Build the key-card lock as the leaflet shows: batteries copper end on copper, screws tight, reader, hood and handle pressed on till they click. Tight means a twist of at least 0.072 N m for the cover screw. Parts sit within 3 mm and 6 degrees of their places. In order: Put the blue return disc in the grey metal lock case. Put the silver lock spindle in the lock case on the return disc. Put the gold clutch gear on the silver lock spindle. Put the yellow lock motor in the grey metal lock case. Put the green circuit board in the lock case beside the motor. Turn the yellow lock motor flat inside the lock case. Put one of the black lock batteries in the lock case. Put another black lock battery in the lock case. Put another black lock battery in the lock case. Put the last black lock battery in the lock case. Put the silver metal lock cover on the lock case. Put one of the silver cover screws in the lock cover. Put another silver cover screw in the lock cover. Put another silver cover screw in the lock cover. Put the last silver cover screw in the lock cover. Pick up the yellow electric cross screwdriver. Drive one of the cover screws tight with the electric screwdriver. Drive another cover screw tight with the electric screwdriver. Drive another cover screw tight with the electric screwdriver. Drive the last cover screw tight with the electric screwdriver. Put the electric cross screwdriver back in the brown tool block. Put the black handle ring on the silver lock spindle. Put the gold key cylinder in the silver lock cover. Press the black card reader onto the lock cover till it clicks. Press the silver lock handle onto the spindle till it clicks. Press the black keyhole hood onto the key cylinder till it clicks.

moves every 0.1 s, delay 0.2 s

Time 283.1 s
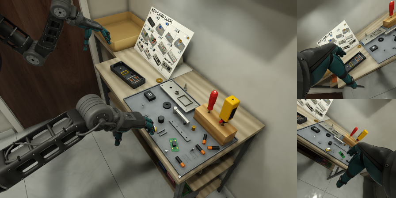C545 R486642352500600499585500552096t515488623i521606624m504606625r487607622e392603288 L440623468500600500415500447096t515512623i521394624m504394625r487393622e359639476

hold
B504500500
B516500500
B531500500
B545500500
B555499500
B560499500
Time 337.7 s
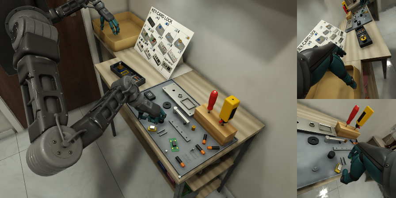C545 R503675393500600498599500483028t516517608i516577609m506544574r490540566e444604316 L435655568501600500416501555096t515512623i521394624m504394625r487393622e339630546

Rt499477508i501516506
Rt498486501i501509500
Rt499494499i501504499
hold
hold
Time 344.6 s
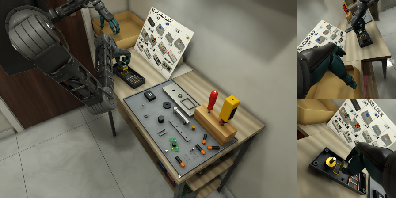C545 R465678500505600496577499564011t515529624i515564625m507545563r490543556e451645396 L435655568501600500416501555096t515512623i521394624m504394625r487393622e339630546

hold
hold
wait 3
R499506499501501501500
R499512499501501502500
R500515499501501502500
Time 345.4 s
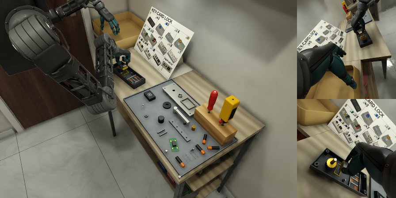C545 R465678501505600497576498565011t515529624i515564625m507545563r490543556e451645396 L435655568501600500416501555096t515512623i521394624m504394625r487393622e339630546

R500515500502500502500
R500513499
R500510499
R500506500
R500504500
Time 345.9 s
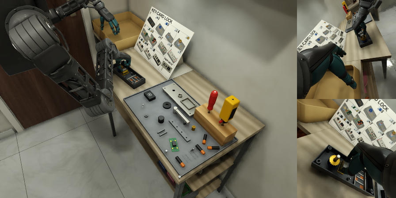C545 R464685500502600499577499564011t515529624i515564625m507545563r490543556e449646394 L435655568501600500416501555096t515512623i521394624m504394625r487393622e339630546

hold
hold
hold
R500500501t501508498i501492498
R500498500t500501500i500499500
R501483498t500498500i500502500
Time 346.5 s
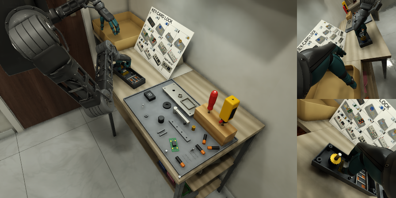C545 R464687500502600499577499564011t515528624i515564625m507545563r490543556e449646394 L435655568501600500416501555096t515512623i521394624m504394625r487393622e339630546

R503469495500497500500t500497500i500503500
R508471486500491500500e518493484
R513483475500486501500i500501500e523491469
R515492467499483501500t500499500i500501500m500499505r500498504e524488459
R516494465499481501500i500501500m500498507r500499505
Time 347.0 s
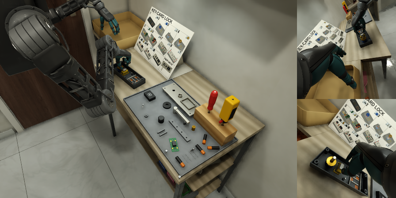C545 R467676495502600500569499572016t515525624i515568625m507545563r490543556e455644387 L435655568501600500416501555096t515512623i521394624m504394625r487393622e339630546

R516494466500480500500m500499507r500499506
R517495466500480501500i500501500m500499504r500499506
R517496465500480501500m500500502
R517495465500480501500m500500502r500499503
R517496466499480501500m500500502
